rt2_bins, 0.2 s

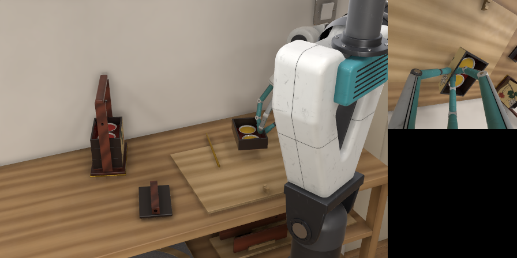R 427 -377 90, 23 26 -94, 62 71 34, 0, tips 0 -9 197, 4 3 199, -3 3 199. Base. Camera -393 725 878, 61 -61 -50, -71 -70 -1

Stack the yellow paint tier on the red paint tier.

0 137 137 137 128 127 128 196 128 128 128 128 128 128 128 128 128 128 128 128
